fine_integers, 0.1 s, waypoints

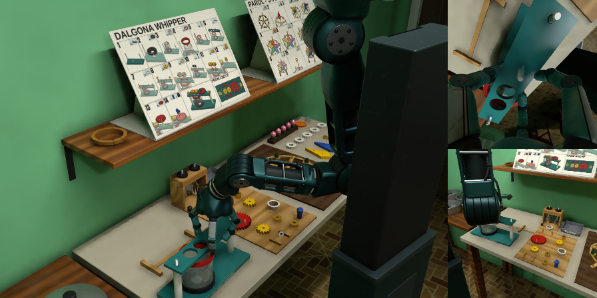R 255 178 926, 2 2 -100, -97 -26 -3, 60, tips 0 -50 152, 28 16 150, -28 16 150. Base. Camera -525 797 1698, 68 -57 -45, -64 -77 0
25459,17771,92641,-24694,18939,-111,5975,0,-5044,15237,2777,1603,15037,-2773,1601,14997,0,0,0

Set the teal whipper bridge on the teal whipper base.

25442,17760,92570,-24843,18867,-108,6461,0,-5358,15245,3004,1748,15047,-3002,1746,15019,0,-1,1
